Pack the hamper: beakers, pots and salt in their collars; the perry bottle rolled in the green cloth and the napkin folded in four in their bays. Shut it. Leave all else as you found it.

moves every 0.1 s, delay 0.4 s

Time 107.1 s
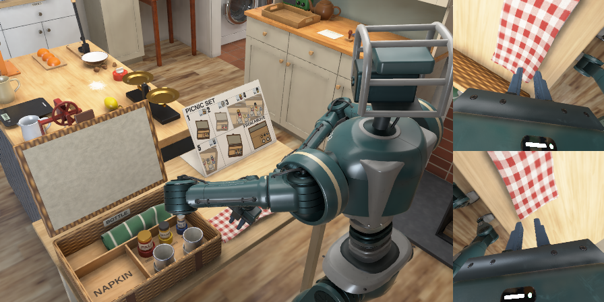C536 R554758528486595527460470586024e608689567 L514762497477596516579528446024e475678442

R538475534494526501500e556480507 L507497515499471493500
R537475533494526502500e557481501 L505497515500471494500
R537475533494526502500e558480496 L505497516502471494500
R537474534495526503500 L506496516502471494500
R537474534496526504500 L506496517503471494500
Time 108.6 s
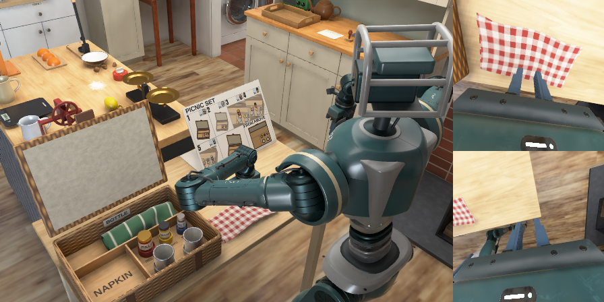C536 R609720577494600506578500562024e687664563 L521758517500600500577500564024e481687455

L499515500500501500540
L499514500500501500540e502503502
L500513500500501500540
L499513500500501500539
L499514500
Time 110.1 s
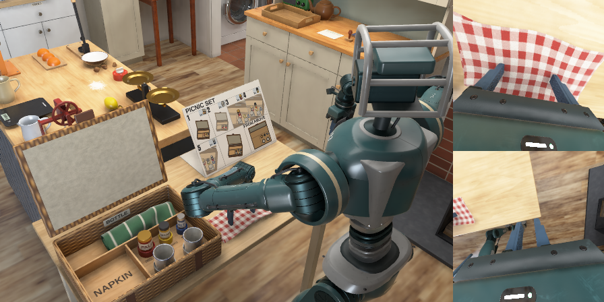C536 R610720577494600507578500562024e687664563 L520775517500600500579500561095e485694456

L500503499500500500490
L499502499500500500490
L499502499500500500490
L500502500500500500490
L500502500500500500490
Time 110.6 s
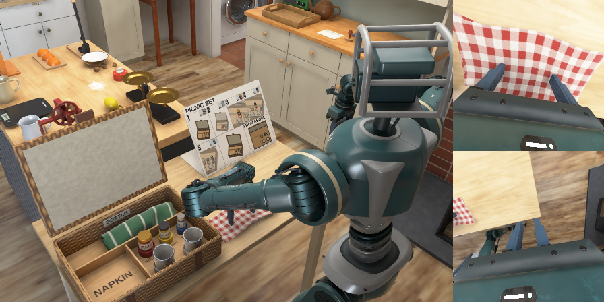C536 R609721577495600507578500562024e687665563 L520775517500600500579500561085e484694456

L500502500500500500490
L500502499500500500490
L500502499500500500490
L500502499500500500490
L500502499500500500490
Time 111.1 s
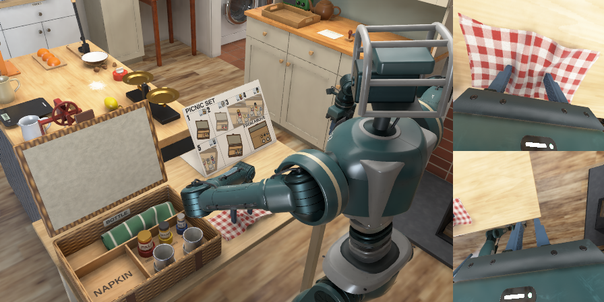C536 R609720577495600507578500562024e687664563 L520775517500600500579500561064e484694456

L499502500500500500490
L499502500500500500490
L500502500500500500490
L500502499500500500490
L500502499500500500490
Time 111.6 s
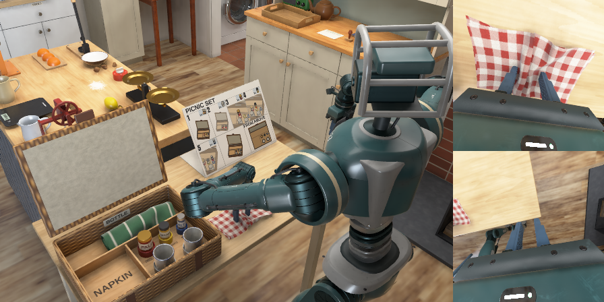C536 R609720577495600507578500562024e687664563 L520775517500600500579500561040e484694456

L500502500500500499490
L500502500500500499491
L500502499500500500492
L500502499500500500494
L500502500500500500494
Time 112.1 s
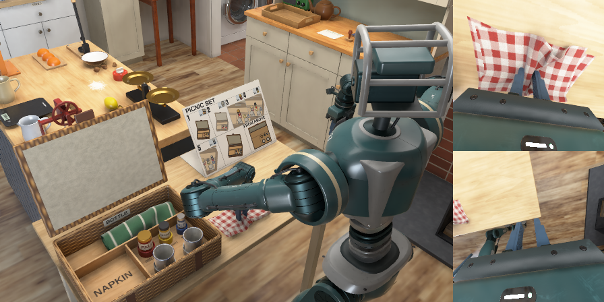C536 R609720577495600507578500562024e687664563 L520775517500600500580500561016e484694456

L500502500500500500494
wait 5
L500489500
L501476500e494487500
L500469500e493484500
L500467499e493484499
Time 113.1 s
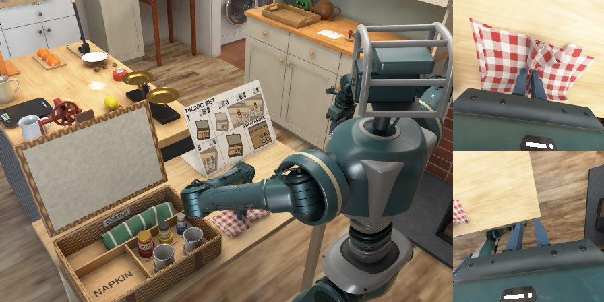C536 R609720577495600507578500562024e687664563 L520775517500600500580500561011e484694456

L500466500
L500467501
L501468500
L500472500
L500484500
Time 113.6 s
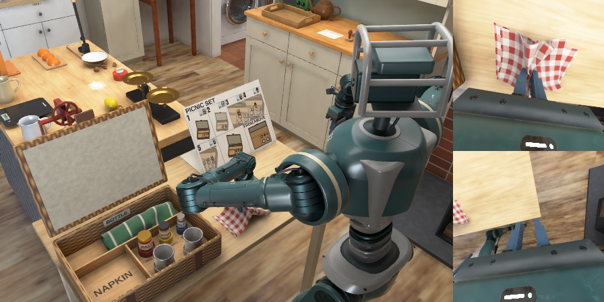C536 R609720577495600507578500562024e687665563 L520760517500600501580500560010e481687455

hold
hold
hold
hold
L500500500
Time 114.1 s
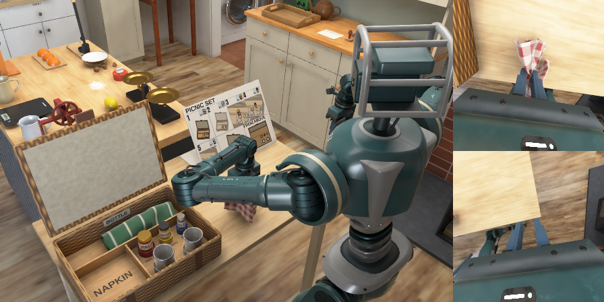C536 R609720577495600507578500562024e687665563 L520747517500600500580500561010e479682455

L500500501
hold
hold
hold
hold
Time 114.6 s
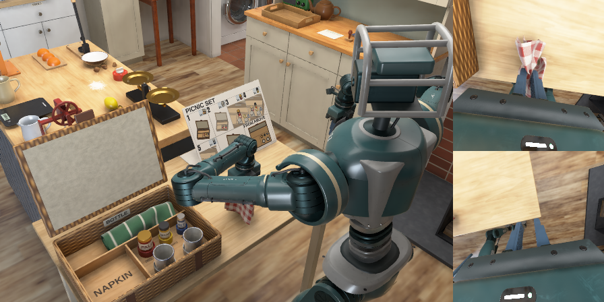C536 R609720577495600507578500562024e687665563 L520747517500600500580500561010e479682455

hold
hold
hold
hold
hold
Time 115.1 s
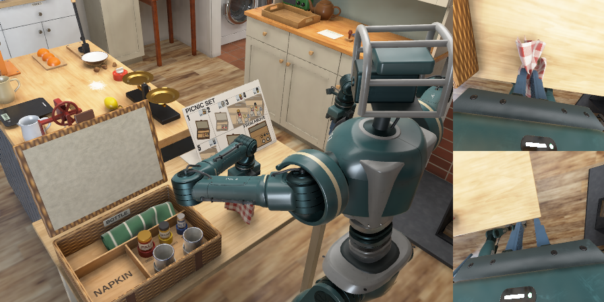C536 R609720577495600507578500562024e687665563 L520747517500600500580500561010e479682455

hold
L493486494500499500500
L485471488
L479462485e489477478
L477459483499499499500e490475476
L475460481
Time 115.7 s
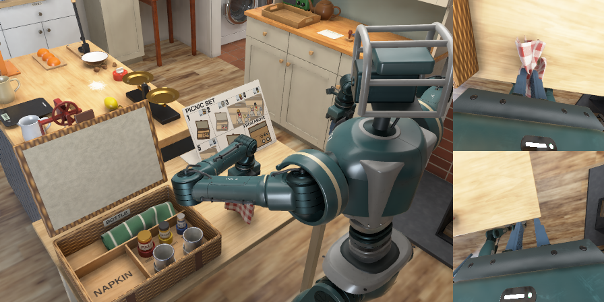C536 R609720577495600507578500562024e687665563 L520747517500600500580500561010e479682455

L471464477
L464473471500499500500
L458484466
L454493463
L452498462500499501500
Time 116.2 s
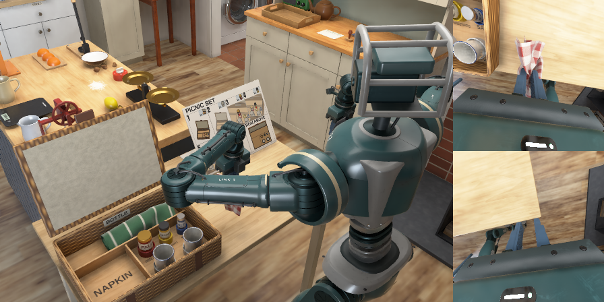C536 R609720577495600507578500562024e687664563 L509727508500600500579500562010e474671442

L452500461
L452500462
L453501462
L453501461
L453500461500499501500
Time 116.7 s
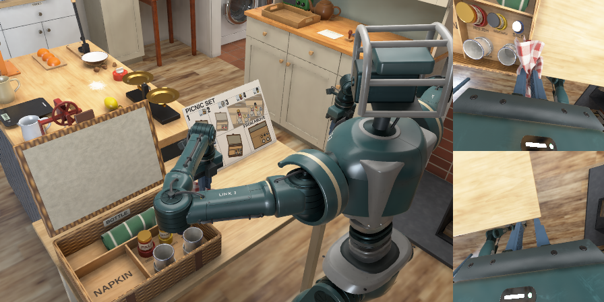C536 R609720577495600507578500562024e687664563 L483719488500600500578500563010e475666410

L453500461
L453500461
L452501461499499501500
L453503462
L455506463
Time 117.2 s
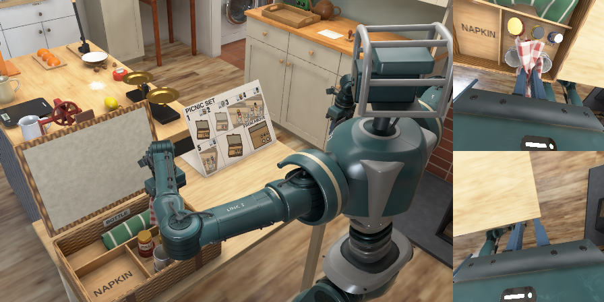C536 R609720577495600507578500562024e687664563 L457719466500600500577499564010e481664394

L460513467500499501500
L466521472
L472527477
L477530481e494503510
L480530483e493503511
